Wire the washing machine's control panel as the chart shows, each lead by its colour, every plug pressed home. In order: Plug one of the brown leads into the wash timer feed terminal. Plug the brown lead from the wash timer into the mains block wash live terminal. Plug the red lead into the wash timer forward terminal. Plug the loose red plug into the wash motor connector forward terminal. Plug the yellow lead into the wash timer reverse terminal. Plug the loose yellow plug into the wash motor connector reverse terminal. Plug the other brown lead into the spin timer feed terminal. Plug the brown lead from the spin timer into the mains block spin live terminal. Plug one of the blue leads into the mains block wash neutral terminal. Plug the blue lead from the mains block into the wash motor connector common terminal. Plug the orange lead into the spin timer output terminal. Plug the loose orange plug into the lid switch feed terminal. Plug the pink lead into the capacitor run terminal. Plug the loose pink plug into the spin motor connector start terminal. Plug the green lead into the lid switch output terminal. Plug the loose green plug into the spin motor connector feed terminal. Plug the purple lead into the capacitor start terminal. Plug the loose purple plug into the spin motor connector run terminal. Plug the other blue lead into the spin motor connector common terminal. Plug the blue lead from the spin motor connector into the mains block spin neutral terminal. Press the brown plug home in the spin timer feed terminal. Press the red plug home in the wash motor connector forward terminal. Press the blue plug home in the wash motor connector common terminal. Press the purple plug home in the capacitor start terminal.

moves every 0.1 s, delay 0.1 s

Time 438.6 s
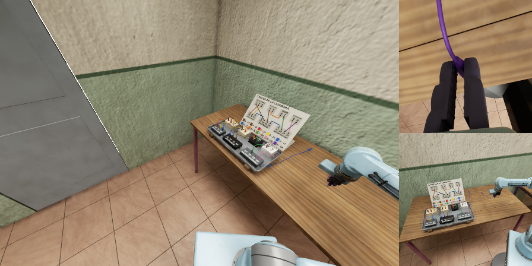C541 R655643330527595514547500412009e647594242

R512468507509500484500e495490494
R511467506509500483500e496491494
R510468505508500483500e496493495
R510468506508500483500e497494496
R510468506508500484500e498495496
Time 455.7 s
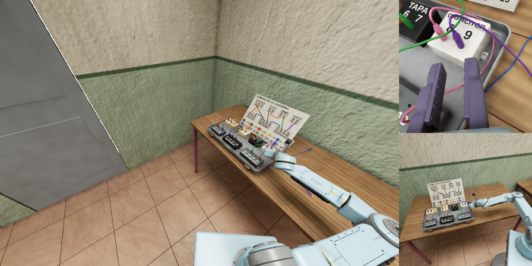C541 R621657390530550582594499466020e650634280

R508490482484490505500e501451483
R509492484484490504500e499456485
R510496484484491503500e497463489
R511501485484492502500e496470494
R513504486484491501500e496477498
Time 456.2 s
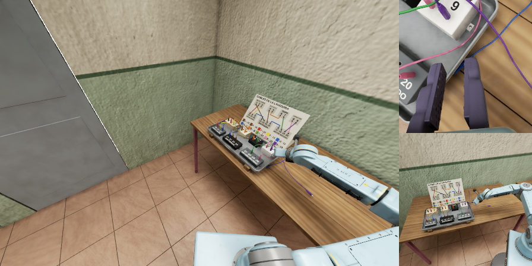C541 R626653381512573567599499484020e651609272

R513505486483491500500e496483501
R513506485483491500500
R513505486483491500500
R514505486483492500500
R513505485483492500500
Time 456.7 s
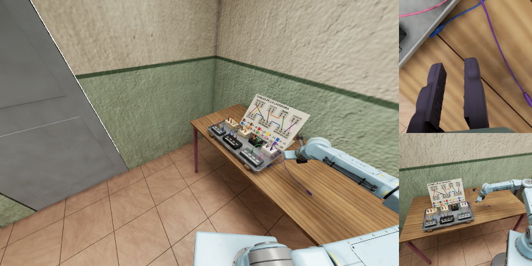C541 R633655373503590543600497501020e649599272

R513505485484491500500e497495509
R514504485484491500500e497497510
R515505484483492500500e496496512
R516510484484491498500
R519516483484491496500
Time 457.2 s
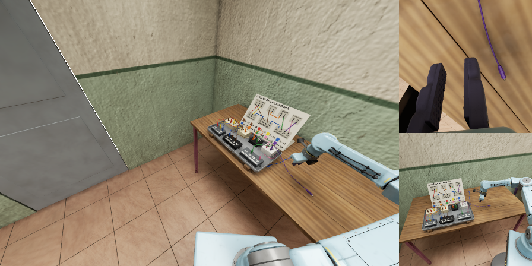C541 R640657365498599514598500518020e647595277

R521520482485491495500
R521520482485490495500
R523521481485490495500e500509512
R522520483486491495500e500511511
R516521487490494496500e501512508
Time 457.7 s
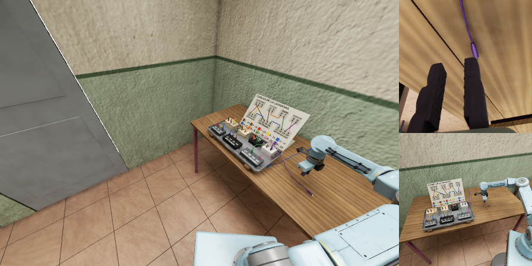C541 R652667355506599486593500536020e646598283

R508520492494497498500e502512504
R503516496
R502511498
R501506499
hold
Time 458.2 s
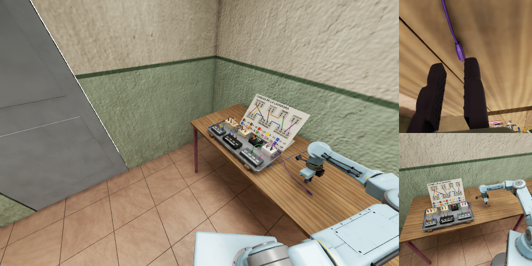C541 R657677351510596476591501542020e647603285

hold
hold
R501504496499501499497
R502509491498501499500
R503513485497502499500
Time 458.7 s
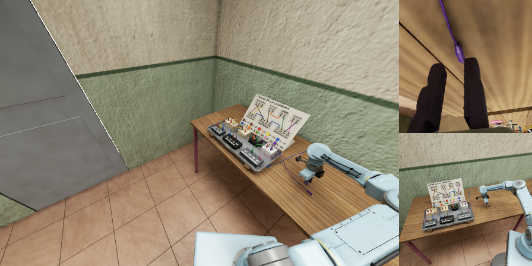C541 R657678350511596475591500541017e647604285

R505516481496503498500
R505516483496502498500e504509494
R503514489497501499500
R501512494
R500510499
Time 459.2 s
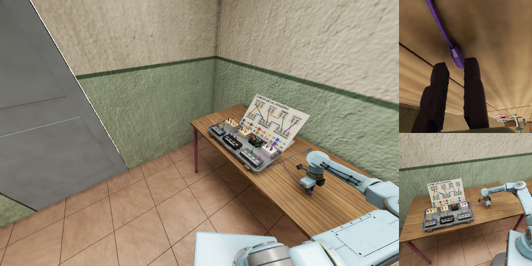C541 R659687342513594469592500538017e648608282

R500507500
R500505500
hold
hold
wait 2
R499500499500501500483
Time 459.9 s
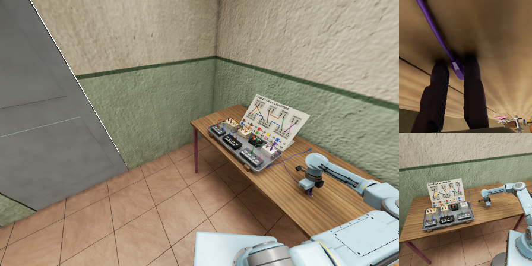C541 R659690342512594469592500538017e649610283

hold
R499500500500500500500
hold
hold
hold
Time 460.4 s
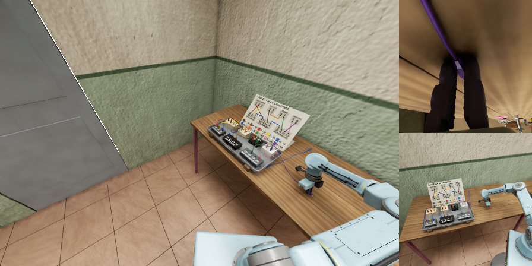C541 R658690342512594469593500538009e649610283

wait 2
R500494501
R499488501
R497482502e497488500
R497477504e496486500
R496474505501500500500e495483500
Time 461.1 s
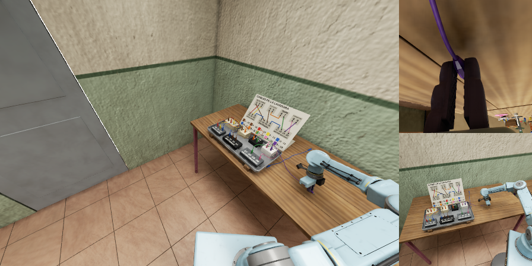C541 R658683342512594469593500538009e648605283

R493475506502501501500e495481499
R487478510507505502500e497485494
R483481516513508502500e500490489
R480483517515508503500
R480484517516508503500
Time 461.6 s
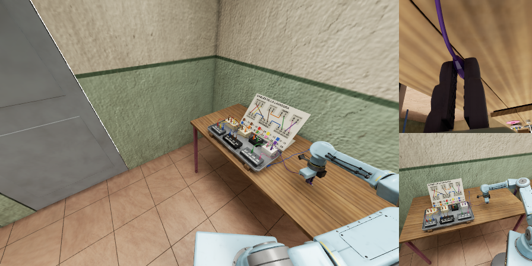C541 R651670348508598481595498530009e646597280

R480484518516509503500
R480484518516508503500e502499487
R480484517516508503500e503501486
R480483516516508504500
R481483517516508504500
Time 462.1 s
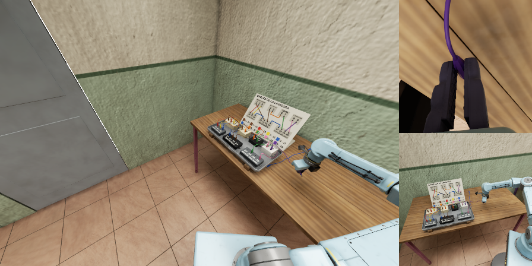C541 R640661358502599510599497513009e647594274

R482484518516509503500
R482485517515509502500e501501492
R481487517515508500500
R480490517516509498500
R479491517515509497500
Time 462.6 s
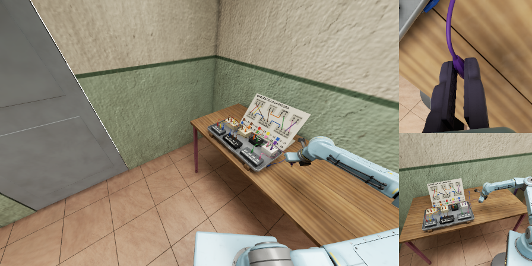C541 R630653367503592538600498496009e647593269

R479491516515509497500e498496506
R479492517515509496500e498498509
R479492517515509496500e498499513
R479492517515510496500e498501517
R480492517515510496500e498505520
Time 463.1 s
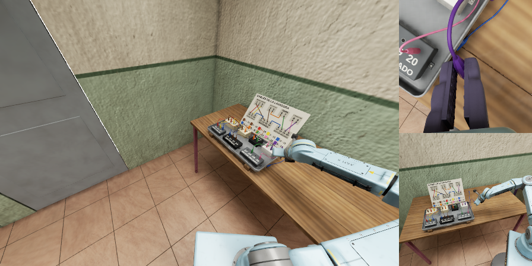C541 R618648376517578560597495478009e646591273

R480493516515509496500e497508523
R480492516515509496500e496508526
R480492516515510496500e494508531
R480493515515510496500e492508533
R480494515515510496500e489509537
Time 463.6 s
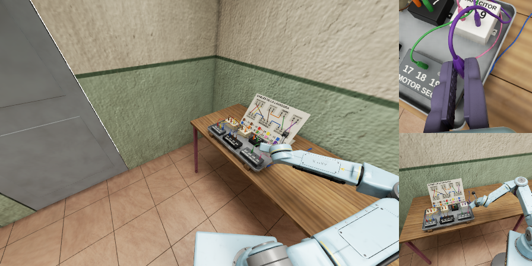C541 R607644385535557575591498460009e644594287

R480502516513511495500e485513544
R480512517511511494500
R483519514509508494500
R488523509507506496500
R494527506
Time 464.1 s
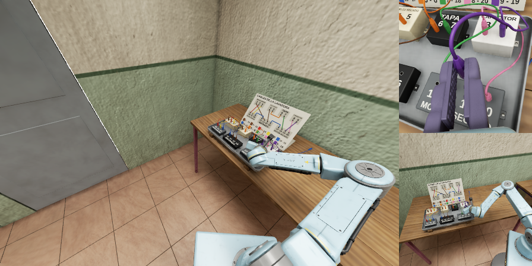C541 R597648393552536577583500444009e636602309

R498529504e498527511
R499524501
R500517499
R500514499
R500513500
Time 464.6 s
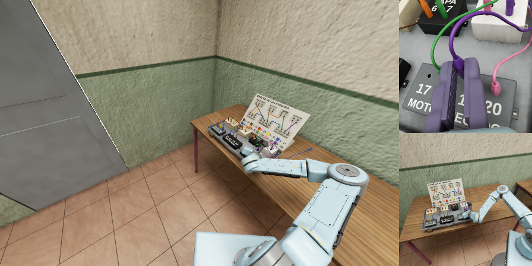C541 R596661394554534577582500443009e634614316

R500511501
R500507500
R500503500
R500501500
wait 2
R500502500
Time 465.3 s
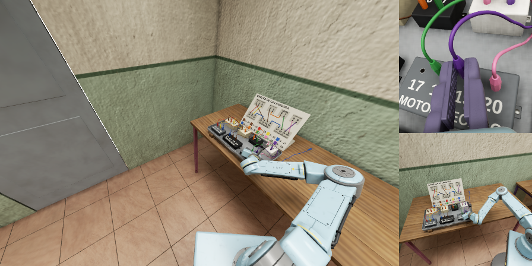C541 R596665394554534577582500443009e634617316

R499504499
R499505499
R500506499
R501505500
R500505500
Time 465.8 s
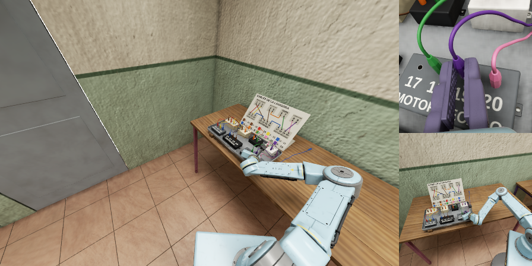C541 R596667394554534577582500443009e634619317

R500506500
R500507500
R500508500
R500509501
R499508501
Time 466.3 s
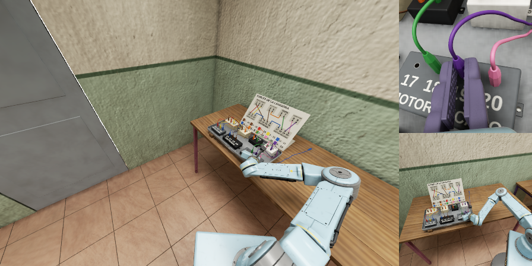C541 R596669394554533577582500443009e634621317

R499508501
hold
R500509501
R500509501498500501500
hold
hold
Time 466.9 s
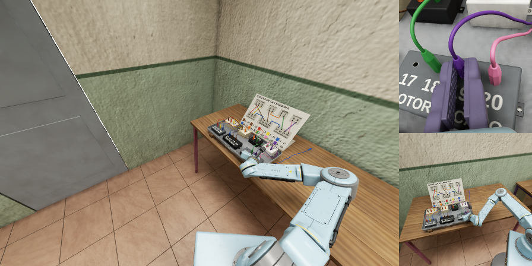C540 R596670394554532578582500443009e634622318

R500506501
R500504500
R500501500
R500499501
hold
hold
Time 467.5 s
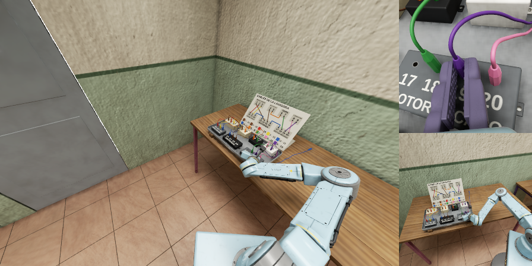C541 R596669394554534577582500443009e634620317

R499500500500500500514
R499501500501500500507
R500501500
R501501499500500500500
R499500496
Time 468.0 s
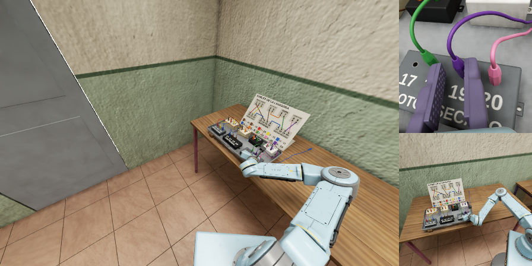C541 R596670394554534577582500442017e634621317

R496498492
R493494488
R490490485
R488485483e502505497
R488483484e505516494
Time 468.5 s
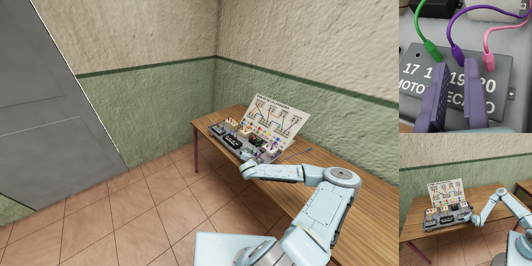C541 R593667389554534577582500443016e634620316

R492488489e503516496
hold
hold
hold
R503492497498501502500
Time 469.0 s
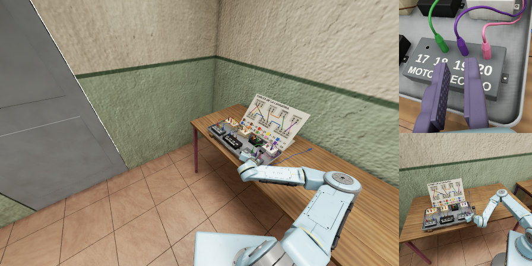C541 R590662384554534577582500442016e635625315

R506483493495502504500
R509472488492503506500
R512468486490504507500e508462480
R520475490489505509500e512473474
R529485495489506511500e513486471
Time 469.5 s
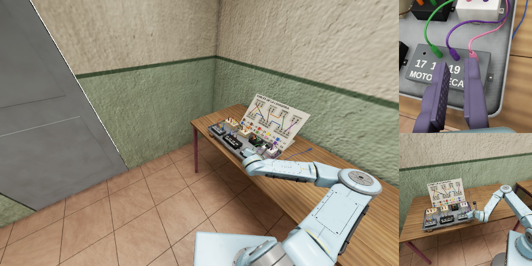C541 R594651380554546570579500439016e638612309

R534493500489506511500e513495473
R535497502488506512500e511501477
R535498502489507512500e508500481
R534498501489507511500e506499485
R534497501489507511500e504498489
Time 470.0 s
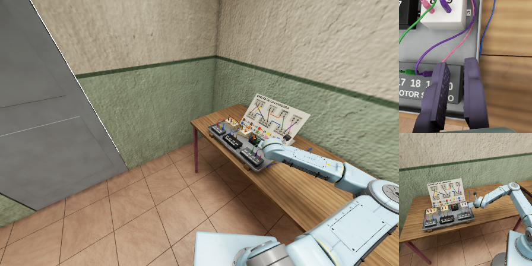C541 R611647379549571552571502430016e644609296

R534498502489507512500e503498492
R534501504489507512500e501500497
R533505506489507512500e499503503
R531514512490507512500e498511510
R530522517492507512500e496518517
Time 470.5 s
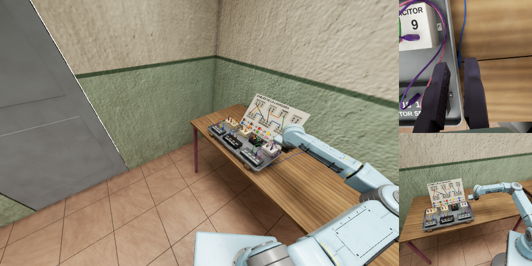C541 R630647381536589529561501421016e645609293

R530527520492507513500e494521520
R529526520492507513500e491520524
R527523518493507512500e489517525
R525522517493506511500e486515527
R523521516494505509500e483513529
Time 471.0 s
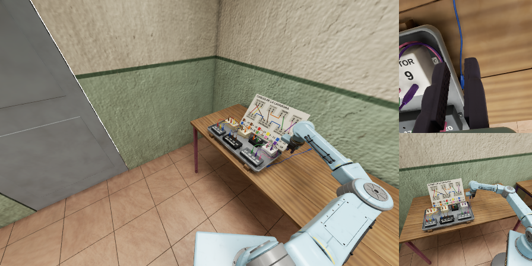C541 R646661391515598510549501413016e641620305

R520522515495505508500e482514529
R515524511497504506500
R510523508498502504500
R506522505498501502500
R504515504499500501500
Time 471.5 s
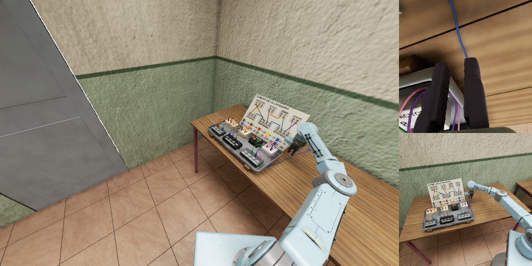C541 R655674398501600501542501409016e632628319

R502509502
R501504501
hold
hold
R500504500500501500503
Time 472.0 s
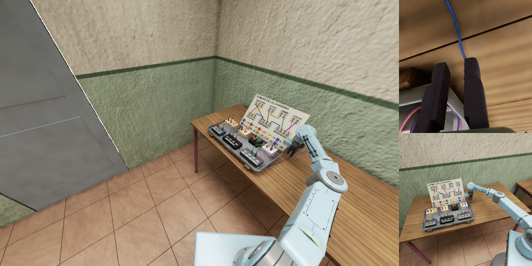C541 R656678399500600500542500409016e630630321

R499509500500501500503
R499515500500501500503
R499517500500501500495
R498517500
R498515500
